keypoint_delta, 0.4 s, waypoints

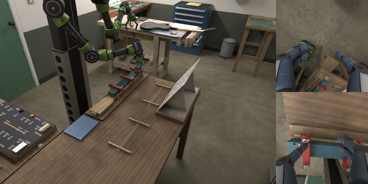R 23 806 1476, -2 100 -1, -28 -1 -96, 78, tips 0 -48 145, 12 48 147, -12 48 146. L -56 640 2073, 0 100 0, 100 0 2, 71, tips 0 45 145, 12 -43 146, -12 -44 146. Base. Camera 1787, 1 57 82, 100 -2 0

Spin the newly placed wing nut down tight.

R514500505503500506499500493t500493500i500499499m500500500 L501500500499501500499501500t500501499i500500500m500500500 B500500500
